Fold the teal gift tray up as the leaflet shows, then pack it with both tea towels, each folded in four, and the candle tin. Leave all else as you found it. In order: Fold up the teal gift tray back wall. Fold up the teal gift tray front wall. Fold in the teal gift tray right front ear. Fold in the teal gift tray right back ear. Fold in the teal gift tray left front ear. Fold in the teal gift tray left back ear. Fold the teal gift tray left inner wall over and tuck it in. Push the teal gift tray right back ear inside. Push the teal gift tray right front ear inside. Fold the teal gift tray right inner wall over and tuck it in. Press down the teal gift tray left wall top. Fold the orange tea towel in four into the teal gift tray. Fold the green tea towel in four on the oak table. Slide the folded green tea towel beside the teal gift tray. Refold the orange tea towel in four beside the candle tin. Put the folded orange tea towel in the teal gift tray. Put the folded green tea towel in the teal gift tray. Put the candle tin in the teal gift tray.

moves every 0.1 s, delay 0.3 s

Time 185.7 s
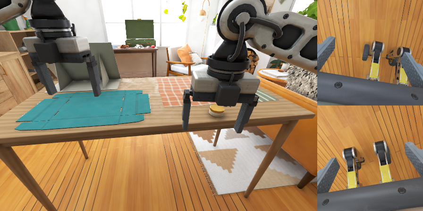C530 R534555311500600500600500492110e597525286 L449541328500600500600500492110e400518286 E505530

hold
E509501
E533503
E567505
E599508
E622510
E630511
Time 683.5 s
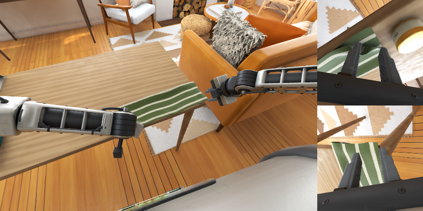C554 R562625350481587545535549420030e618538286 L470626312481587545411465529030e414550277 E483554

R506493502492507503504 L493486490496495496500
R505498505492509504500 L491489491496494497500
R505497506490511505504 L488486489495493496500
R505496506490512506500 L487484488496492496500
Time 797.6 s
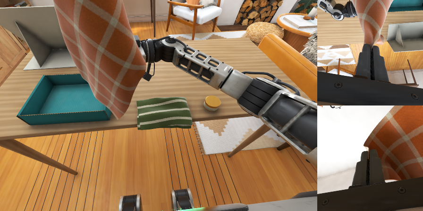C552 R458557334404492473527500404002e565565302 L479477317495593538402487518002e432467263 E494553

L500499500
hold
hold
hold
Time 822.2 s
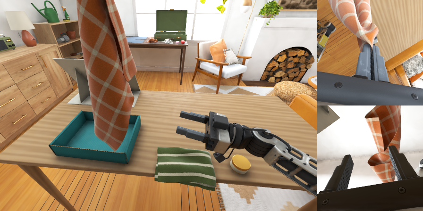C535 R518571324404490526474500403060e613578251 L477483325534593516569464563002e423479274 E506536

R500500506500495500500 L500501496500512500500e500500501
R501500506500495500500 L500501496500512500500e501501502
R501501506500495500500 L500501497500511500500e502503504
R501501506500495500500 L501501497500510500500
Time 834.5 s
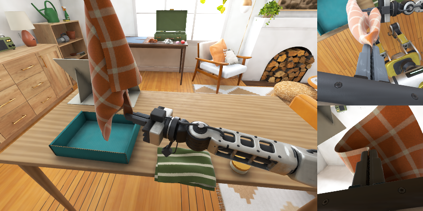C535 R478571331408500539461500408002e594568279 L476484321511599504572495431002e441469267 E506536

R504499502500494500500 L500499501505517505500
R503499501500495500500 L499500501505517504500e493503503
R503498500500495500500 L499499500505516504500
R503499501500495500500 L499500501505516504500e493503503
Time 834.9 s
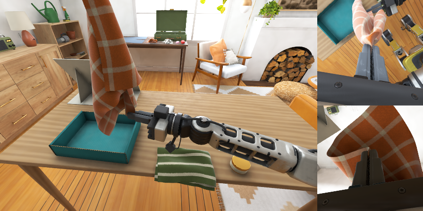C535 R480570332405500531469500405002e594569279 L475484322506600508553504415002e440470267 E506536

R504499501500495500500 L500499501505516505500
R503499501500495500500 L499500501504516505500
R503499501500495500500 L500499501504516504500
R503499501500494500500 L500499501505517504500
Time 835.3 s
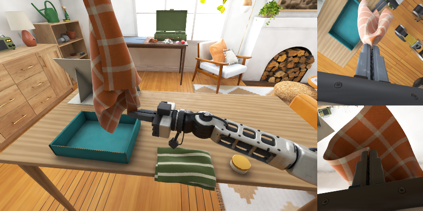C535 R481569332403500524476500403002e594569279 L475483322502599515530513405002e437471268 E506536

R503499502500494500500 L499500501505517504500
R503499501500496500500 L500499501505516504500
R502499500500497500500 L500499501505516505500e496498496
L500499501505516505500
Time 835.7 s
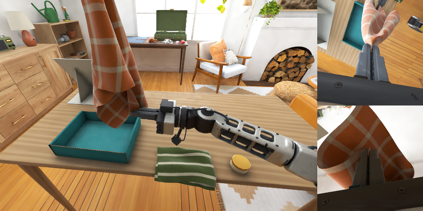C535 R483569333401500516484500401002e594569279 L475483323500598521504521402002e435471268 E506536

L500499501504517504500
L500499502504517504500
L501500502505516504500
L501499501505516504500
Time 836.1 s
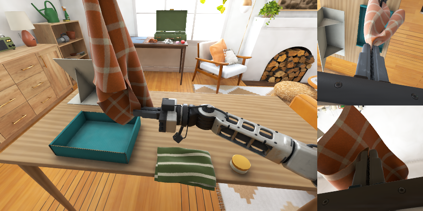C535 R483569333401500512488500401002e593569280 L475483323499596528479527406002e432471267 E506536

L500499500505516504500e493500496
L500500501504513504500
L500499501503509503500
L501500501501505501500
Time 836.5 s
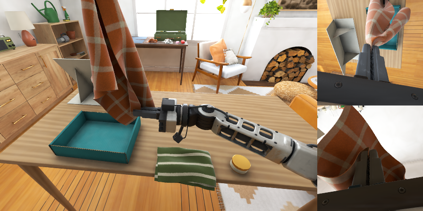C535 R483569333401500512488500401002e593569280 L475483324501594534455531417002e429472267 E506536

hold
hold
hold
hold
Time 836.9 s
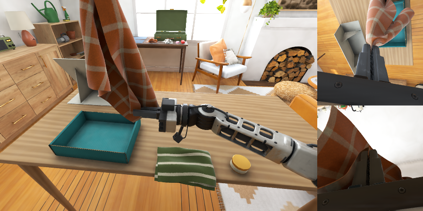C535 R483569333401500512488500401002e593569280 L475483324502593537444532423002e427472266 E506536

hold
R504501500500500498500 L499500499
R508501500500500496500 L498501499499500500500
R511500499500499495500 L497502499
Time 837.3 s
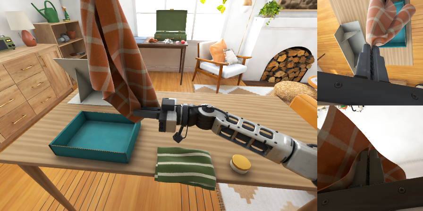C535 R483569333401500512488500401002e593569280 L475483324502593537444532423002e427472266 E506536

R513501498499499494500 L497503499498500500500
R515500498499499493500 L496504498
R516500498499499493500 L496504498498501501500
R517500498499499492500 L496504497498501501500
